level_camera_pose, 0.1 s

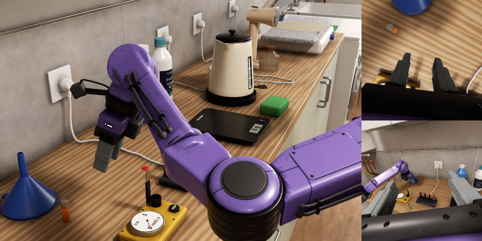R 394 77 875, -100 7 1, 1 -4 100, 94. L -154 417 733, -32 94 10, 27 -1 96, 42. Camera 528, 0 41 91, 100 1 0
R598519469400507501501496600094 L462604433468594510527499596042

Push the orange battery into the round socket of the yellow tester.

L449607421467594508523500597042
